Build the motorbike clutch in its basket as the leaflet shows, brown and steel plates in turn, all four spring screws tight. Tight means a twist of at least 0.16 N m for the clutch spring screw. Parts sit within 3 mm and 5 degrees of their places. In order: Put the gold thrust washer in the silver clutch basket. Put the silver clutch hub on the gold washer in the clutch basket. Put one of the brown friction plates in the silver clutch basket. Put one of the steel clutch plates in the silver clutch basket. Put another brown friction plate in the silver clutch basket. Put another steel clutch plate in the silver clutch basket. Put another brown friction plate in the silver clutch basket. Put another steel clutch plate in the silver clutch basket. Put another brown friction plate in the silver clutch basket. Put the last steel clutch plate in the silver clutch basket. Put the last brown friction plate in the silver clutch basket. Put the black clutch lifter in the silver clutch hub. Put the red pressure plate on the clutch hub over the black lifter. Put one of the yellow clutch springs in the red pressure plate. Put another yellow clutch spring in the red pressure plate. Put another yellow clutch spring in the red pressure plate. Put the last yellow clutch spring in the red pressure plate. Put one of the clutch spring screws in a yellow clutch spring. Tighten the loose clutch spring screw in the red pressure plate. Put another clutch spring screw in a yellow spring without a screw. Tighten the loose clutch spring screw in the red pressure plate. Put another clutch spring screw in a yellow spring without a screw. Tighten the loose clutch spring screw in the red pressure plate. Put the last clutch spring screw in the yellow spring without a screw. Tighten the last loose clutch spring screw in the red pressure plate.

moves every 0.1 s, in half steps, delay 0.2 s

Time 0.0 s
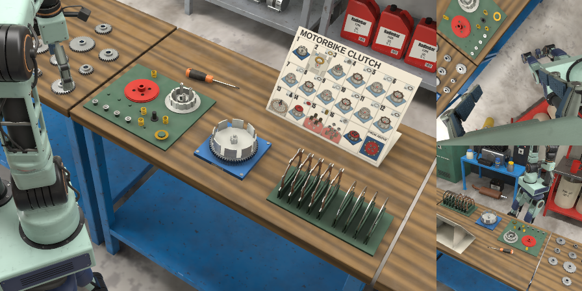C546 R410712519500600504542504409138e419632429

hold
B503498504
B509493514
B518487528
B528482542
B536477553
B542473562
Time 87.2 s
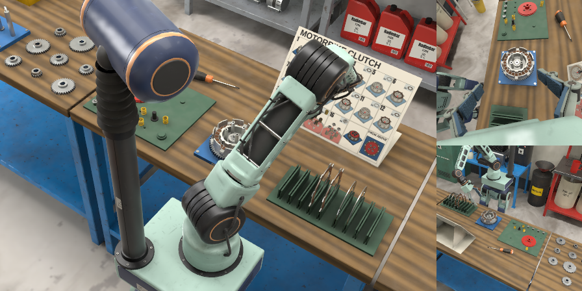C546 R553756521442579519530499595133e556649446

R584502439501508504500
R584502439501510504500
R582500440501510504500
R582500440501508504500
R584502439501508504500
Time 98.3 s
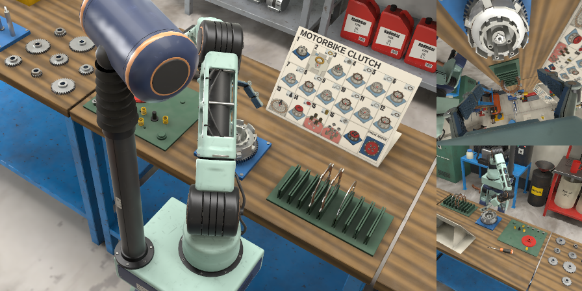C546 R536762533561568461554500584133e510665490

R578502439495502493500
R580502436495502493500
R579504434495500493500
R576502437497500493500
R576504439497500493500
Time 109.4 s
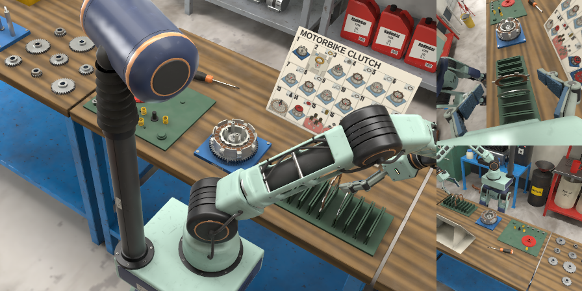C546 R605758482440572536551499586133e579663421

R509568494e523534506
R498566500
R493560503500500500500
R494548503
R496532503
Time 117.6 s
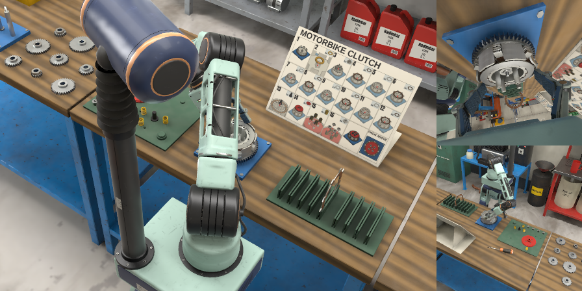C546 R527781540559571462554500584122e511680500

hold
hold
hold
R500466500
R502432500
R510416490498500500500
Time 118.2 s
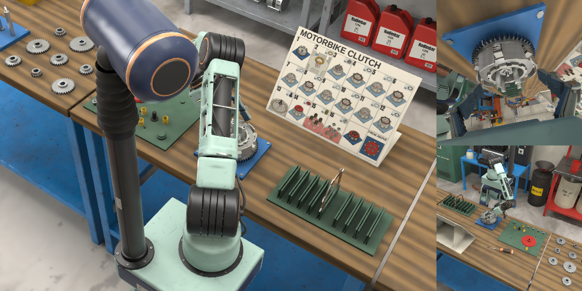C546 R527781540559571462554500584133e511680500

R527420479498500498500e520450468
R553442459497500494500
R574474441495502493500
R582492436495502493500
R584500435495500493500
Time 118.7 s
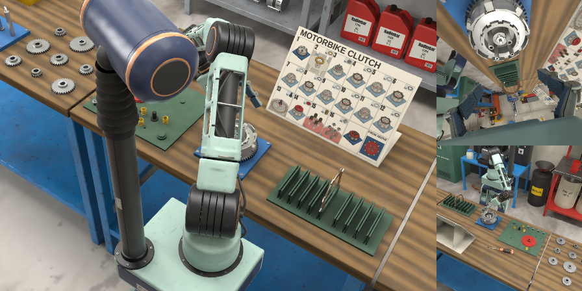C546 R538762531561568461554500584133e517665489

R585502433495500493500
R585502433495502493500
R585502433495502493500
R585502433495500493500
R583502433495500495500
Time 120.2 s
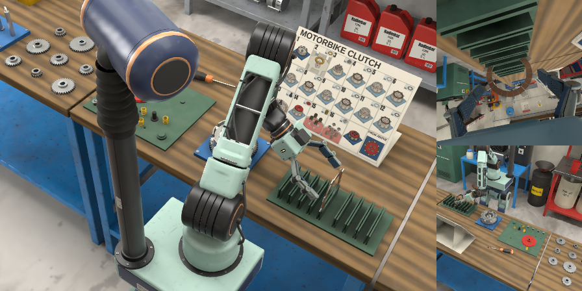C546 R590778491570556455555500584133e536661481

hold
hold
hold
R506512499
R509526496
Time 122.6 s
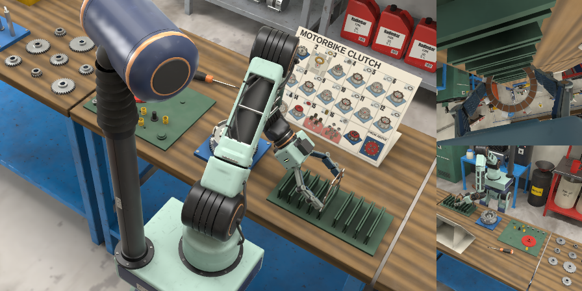C546 R593784489569556455555500584123e539665484

R500454500
R500452500
R500440502500498502500
R496428503501498508500
R484428511506496519500
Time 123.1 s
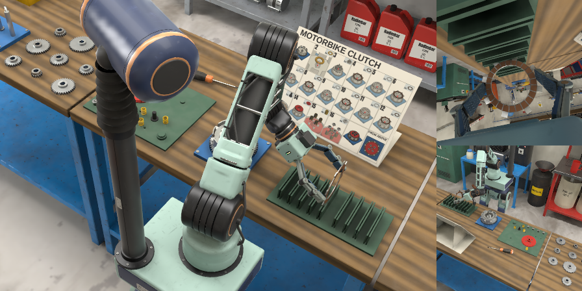C546 R593775489569556455554500584123e537659479

R472438522511496528500
R456464535512494532500
R445486543513494534500
R442500548513494534500
R442502548515494534500
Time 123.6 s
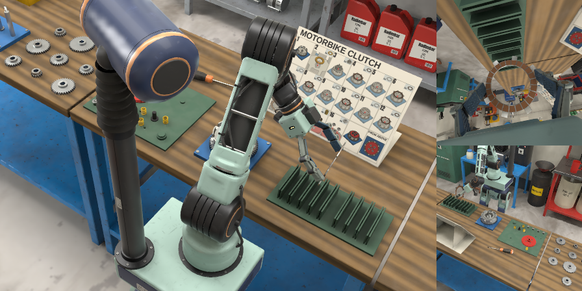C546 R587759493558572463550504587123e532644461

R439502546515494536500
R439502546515494536500
R441502546515494536500
R441502546515494536500
R441502546513492536500
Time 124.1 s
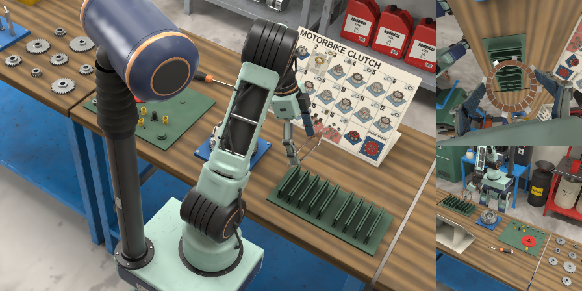C546 R570758506533591477542508590123e532641454

R441502546513492536500
R441502546515494536500e534510496
R443502543515494536500
R443502543513494536500
R441502546513494536500
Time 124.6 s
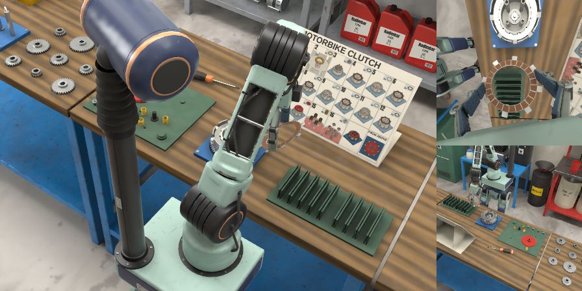C546 R554759519503600491533508594123e538642452

R441504546515494536500
R443502543515494536500
R443504543515494536500
R443510543513494536500
R446530539513494534500
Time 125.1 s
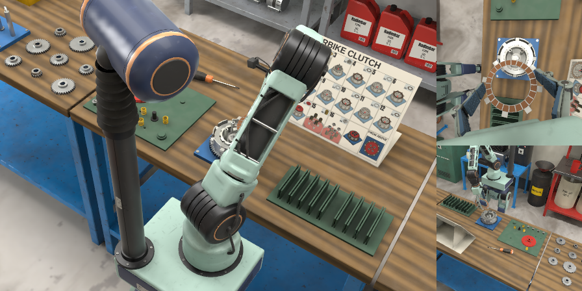C546 R538759531470595502524505597123e549648454

R455550533511496528500
R469560520507498517500
R483560509
R492552501500500502500
R498540500
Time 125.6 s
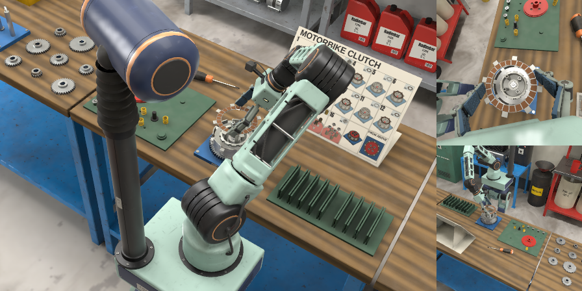C546 R526768541446583509518501598123e563661461

R502524500
R500512498
R500504498
hold
hold
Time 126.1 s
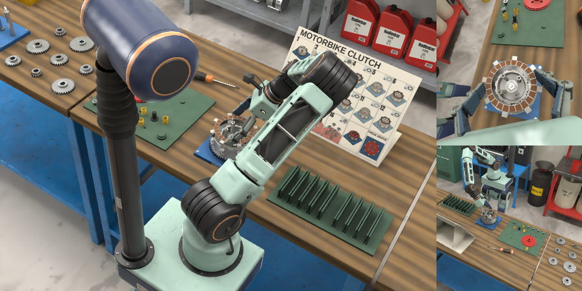C546 R525778541445583510518501598123e566667465

R502502500
R502506500500500498500
R502508500
R502508500500498498500
R502508500
R500508500
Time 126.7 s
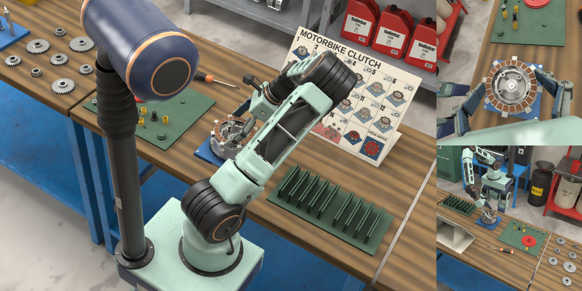C546 R525779541446583509518501598123e566667465

R500506500
hold
hold
R500502500500500500514
R500502500500500500510
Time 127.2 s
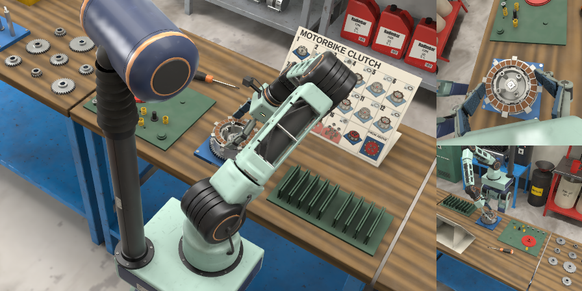C546 R525780541446584509517501598123e566668466

hold
hold
hold
hold
R500474500
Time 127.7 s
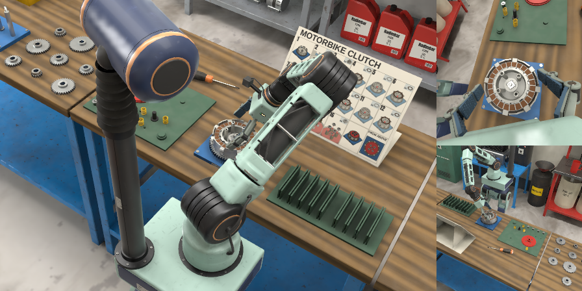C546 R525781541446584509517501598133e566668466

R500448500498506498500
R502444500493526495500
R502456500484546493500
R504464501480558492500
R502466502480562492500
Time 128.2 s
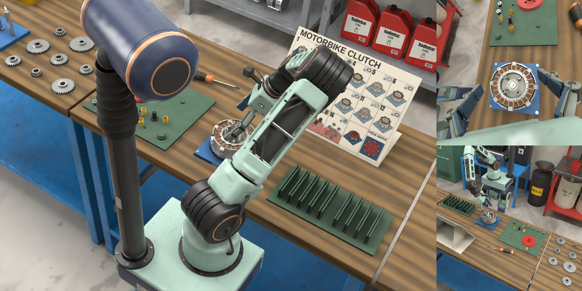C546 R525771541449585513531504595133e562661462

R502468500480564492500
R502468500480560492500
R502472502482550491500
R502478502487536494500
R502486500493522497500
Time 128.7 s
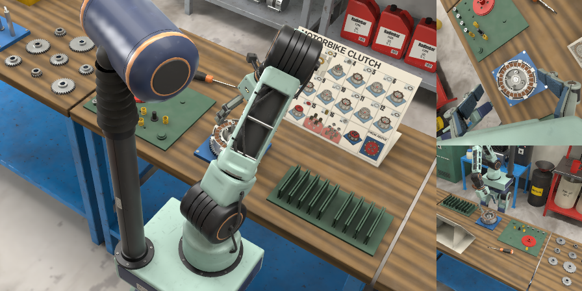C546 R526761541468592521580515557133e541645456

R500494500498510498500
R500498500
hold
hold
B500501500
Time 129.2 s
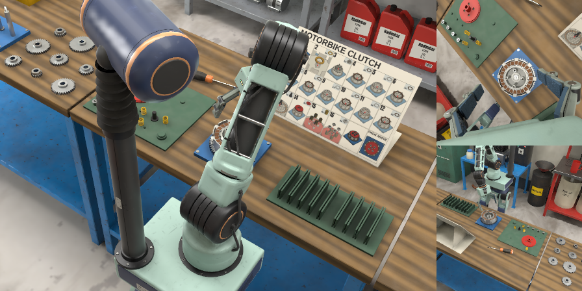C546 R526759541472594521586516548133e537643455

B500504500
B500508500
B500512500
B500516500
B500519500
B500522500
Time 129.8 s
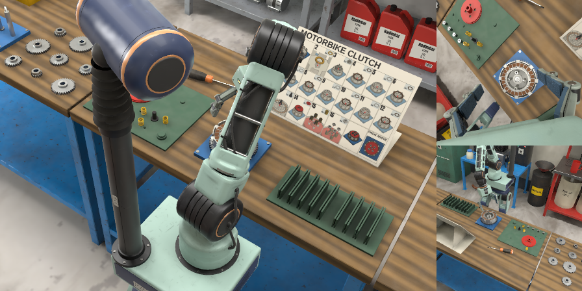C546 R524759543471593521586516548133e535643457

B500526500
B500529500
B500532500
B500533500
B500535500
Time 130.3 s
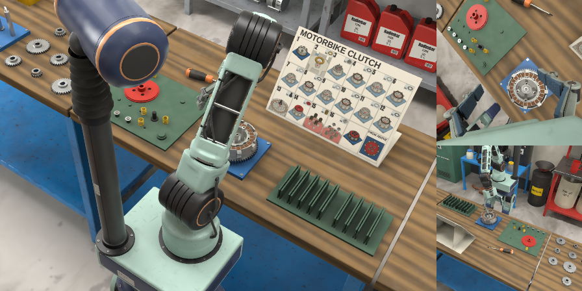C546 R513759550471593521586516548133e524643464

B500536500
B500537500
B500537500
B500539500
B500537500
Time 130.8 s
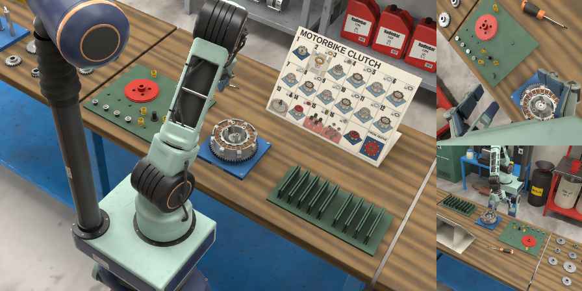C546 R495759561471594521586516548133e504643477

B500537500
B500535500
B500533500
B500532500
B500530500
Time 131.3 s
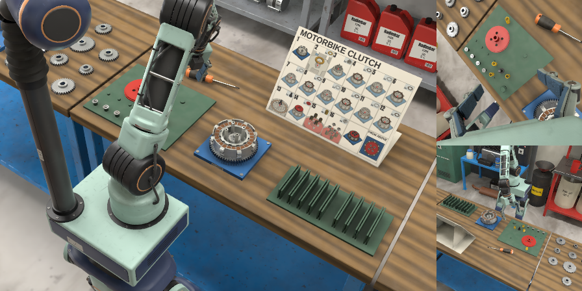C546 R479759571472594521586516548133e490643486

B500526500
B500522500
B500519499
B500516499
B500513500
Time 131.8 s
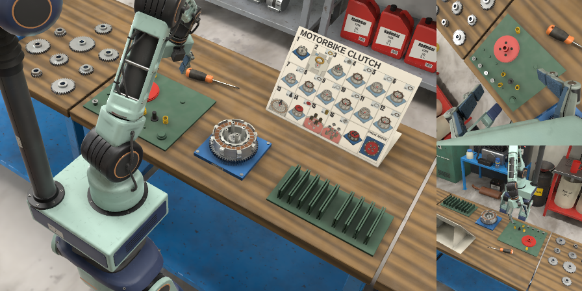C546 R466759580472594521586516548133e477643494

B500509501
B500504500
hold
hold
hold
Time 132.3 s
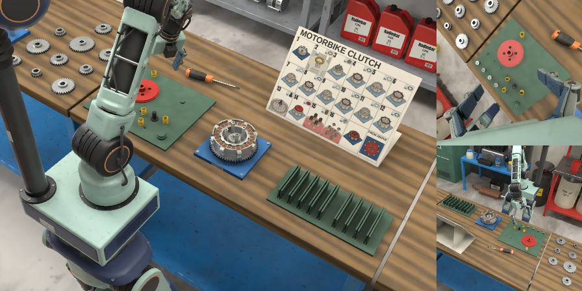C546 R461759583472594521586516548133e472643497

hold
R500514492494530499460
R501528484486560499460
R498534480482580499460
R499534482480590500460
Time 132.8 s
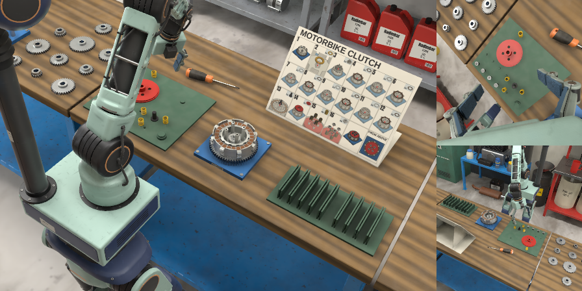C546 R462761582473594521590517540132e471643497

R500534480479594498460
R500534480479594498460
R498532480480592500460
R498534478478594500466
R500534480477596498500
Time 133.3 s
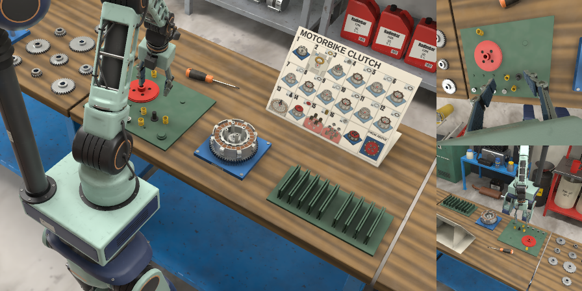C546 R461770577491598518589516457068e458641501

R501534482479590498500
R499536484486564499500
R499538486490540500500
R499526492496520499500
R500512498500508500500
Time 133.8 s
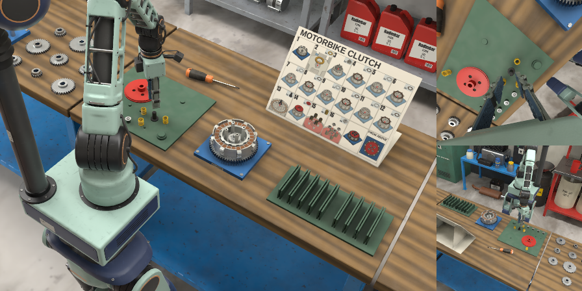C546 R461780572500600502530502405034e448646511

R500504498500502500500
hold
hold
R498514502
R496528503
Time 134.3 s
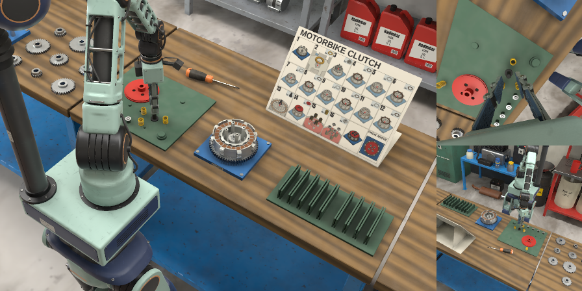C546 R461783571500600500520500402034e447648514

R496536503
R498534502
R500520500
R502506500
hold
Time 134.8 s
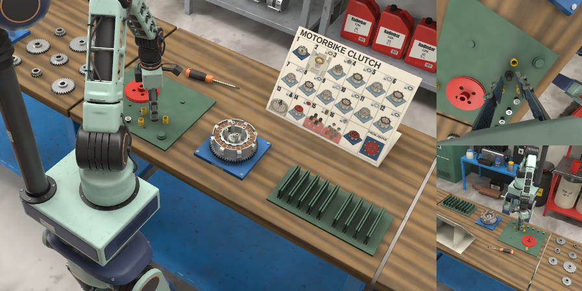C546 R460790571500600500521500402034e447651519

hold
R500500500500500500466
hold
hold
hold
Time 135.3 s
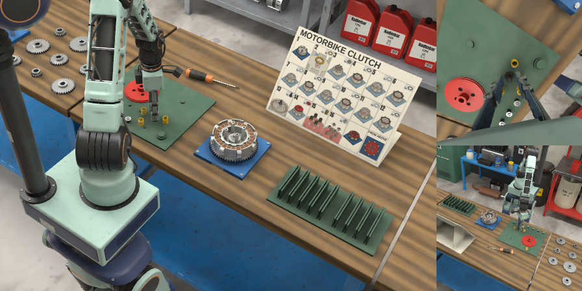C546 R461791571500600500521500402033e448652519

hold
hold
hold
hold
R500470500
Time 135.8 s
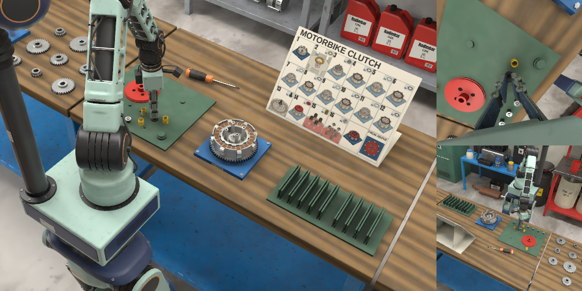C546 R461791571500600500521500402013e448652519

R502438500
R513422493500492500500
R528426487500484500500
R554442476498478500500
R577460465498474500500
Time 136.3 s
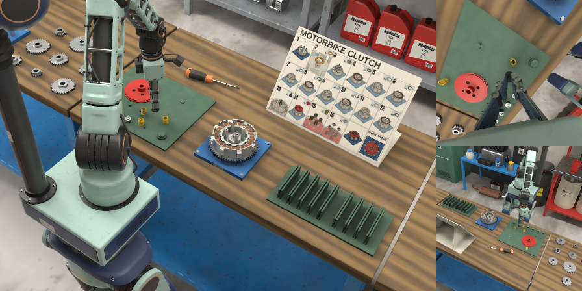C546 R464776570500600501526501404013e448644509

R588476459498472500500
R590480459500470500500
R592480458500470500500
R592480458500470498500
R592482458498470498500
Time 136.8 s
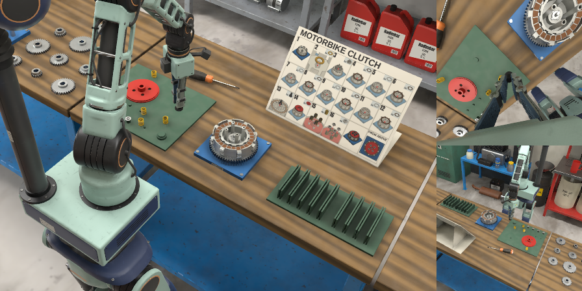C546 R484769560499600501549501413013e456641501

R592482458498470498500
R592482458500470500500
R590482459500472500500
R592482458500472498500
R584488462500472498500
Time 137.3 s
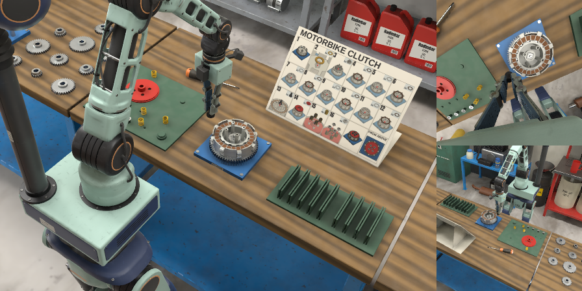C546 R510764548499600500571501430013e465640495

R563510470500478500500
R537532483500486500500
R515538495
R502534500500498498500
R498522500
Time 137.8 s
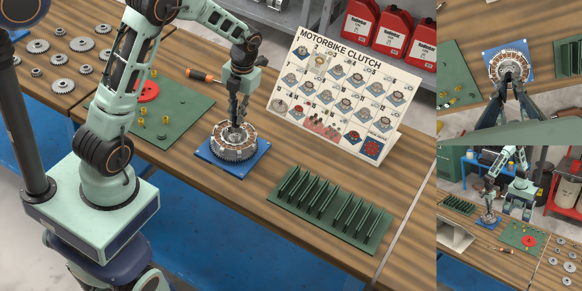C546 R527766540499600500584501445013e474642494

R500512500
hold
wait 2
R498500500
R494504499
R494506499
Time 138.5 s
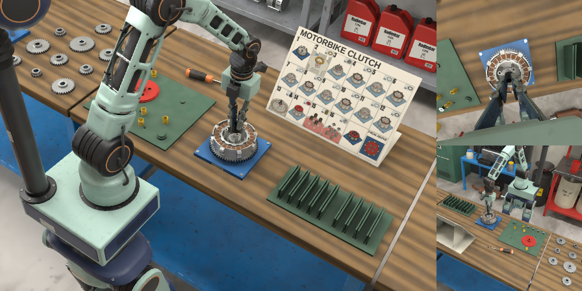C546 R527770540500600500584500445013e476644496

R498508500500498500500
R500510500
R500510500
R500510500
R500510500
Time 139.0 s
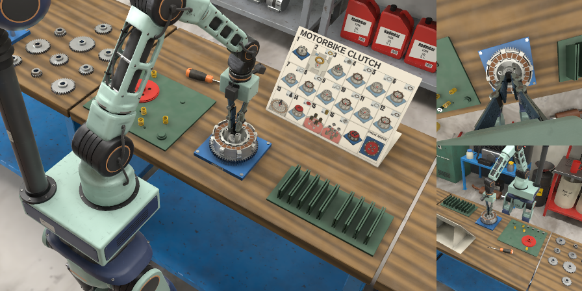C546 R526772540500600500584500446013e476644497

R500510500
R500510500
R500510500
R500510500
R500510500
